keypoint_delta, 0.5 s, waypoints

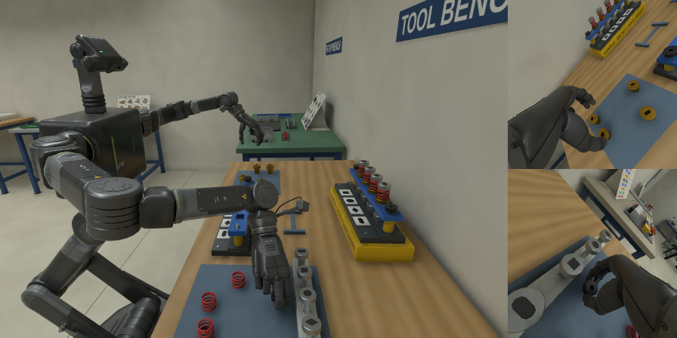R 36 485 490, 0 100 0, 19 0 -98, 24, tips 15 28 124, 24 66 125, 6 67 125, -9 40 58, -21 40 52. L -29 338 1277, 0 100 0, -93 0 37, 66, tips 15 -6 124, 24 -87 126, 6 -88 126, -10 -40 66, -21 -39 60. Base. Camera 1359, -1 35 94, 100 4 0

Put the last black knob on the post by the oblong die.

R499425499504501487499501515t501516496i498491498m500493497r499501499l500502498 L499500500497500502505500498t500501500i500499500m500500500l501500499 B500500500
